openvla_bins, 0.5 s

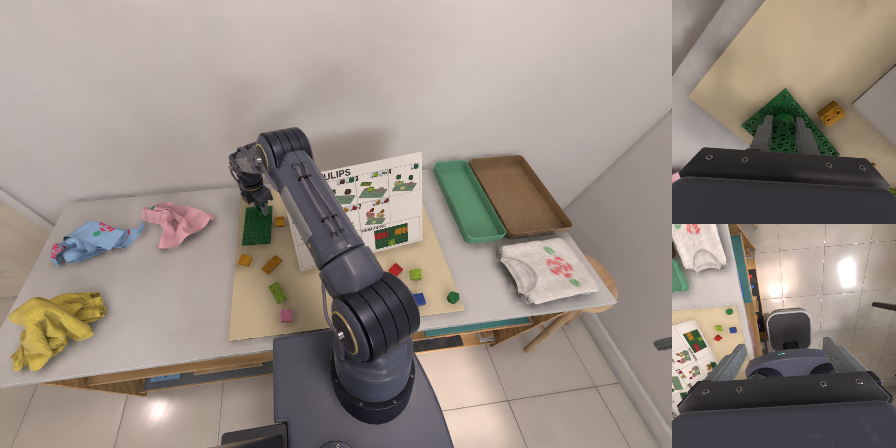R 397 187 293, 0 57 82, 14 81 -57, 110. L -263 -53 998, 0 57 82, 77 52 -36, 31. Base. Head 82 55. Camera 832, 0 -57 -82

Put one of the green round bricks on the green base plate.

128 128 128 128 128 128 255 128 129 130 128 128 128 0 128 128 128 128 128
